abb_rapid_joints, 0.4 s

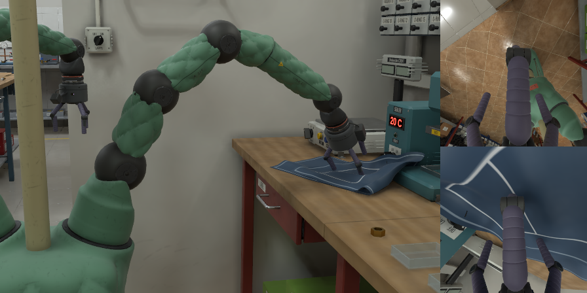R joints 76 7 16 79 8 28 68, 212 -836 899, 25 -47 -85, -40 75 -53, 102. L joints -33 27 11 82 -18 73 40, 493 -48 974, 0 0 -100, 0 -100 0, 102. Torso joints 62. Camera -1183 -184 1269, 96 -18 -21, -18 -98 1
T_ROB_R: MoveAbsJ [75.6,6.9,15.7,79.1,7.8,27.9,68.4], vmax, fine, tool0;
T_ROB_R: g_MoveTo 102.0;
T_ROB_L: MoveAbsJ [-33.0,27.2,10.7,81.7,-17.6,72.5,40.1], vmax, fine, tool0;
T_ROB_L: g_MoveTo 102.0;
Set_torso [61.7];

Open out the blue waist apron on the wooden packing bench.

T_ROB_R: MoveAbsJ [74.9,4.8,16.8,82.0,5.0,25.7,72.5], vmax, fine, tool0;
T_ROB_L: MoveAbsJ [-33.0,27.2,10.7,81.6,-17.6,72.6,40.1], vmax, fine, tool0;
